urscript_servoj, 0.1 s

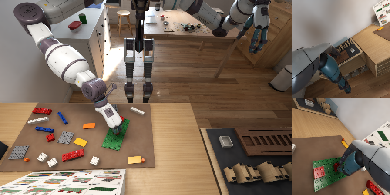R joints 92 45 -104 93 59 -33 31, 750 -149 55, 0 0 -100, 84 55 0, 0, tips 21 44 153, 25 70 155, 9 55 82. L joints 8 59 44 127 70 -100 14, 454 544 410, 0 0 -100, -100 0 0, 119, tips 21 13 152, 30 -130 154, 6 -130 154. Torso joints 532. Base. Camera 1140 -51 748, -66 9 -74, 6 100 6
servoj([1.6006, 0.7870, -1.8164, 1.6222, 1.0297, -0.5765, 0.5451]) # right
rq_move(255) # right
set_thumb([0.021, 0.044, 0.153]) # right
set_index([0.025, 0.070, 0.155]) # right
set_middle([0.009, 0.055, 0.082]) # right
servoj([0.1429, 1.0335, 0.7743, 2.2163, 1.2290, -1.7467, 0.2371]) # left
rq_move(0) # left
set_thumb([0.021, 0.013, 0.152]) # left
set_index([0.030, -0.130, 0.154]) # left
set_middle([0.006, -0.130, 0.154]) # left
set_torso([0.532])
set_base([0.000, 0.000, 0.0000])

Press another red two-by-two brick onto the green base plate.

servoj([1.6062, 0.7905, -1.8136, 1.6303, 1.0325, -0.5857, 0.5442]) # right
set_thumb([0.022, 0.052, 0.151]) # right
set_index([0.026, 0.061, 0.152]) # right
set_middle([0.009, 0.055, 0.080]) # right
servoj([0.1440, 1.0339, 0.7771, 2.2173, 1.2306, -1.7480, 0.2374]) # left
set_base([0.000, 0.000, -0.0001])
